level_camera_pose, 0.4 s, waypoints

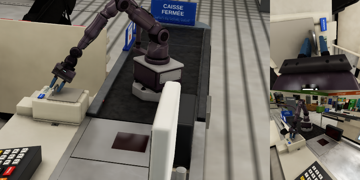R -322 850 1857, -48 82 -30, -88 -46 14, 27. Camera 987, 2 42 91, 100 -4 0
R419713714452582470412454514027

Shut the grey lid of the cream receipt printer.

R424706717451582470413454515027
